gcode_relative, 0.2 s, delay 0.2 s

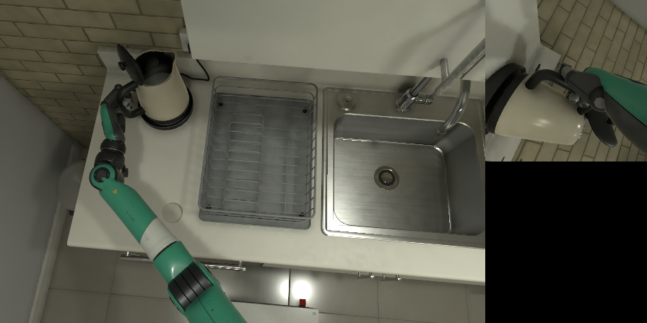R 803 448 164, 80 -60 -6, 60 79 11, 0, tips 84 120 94, 31 61 100, 7 63 96. Camera 291 120 1127, 33 2 -94, 8 -100 1

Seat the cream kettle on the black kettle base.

G91 G1 X-1.1 Y0.1 Z-4.9
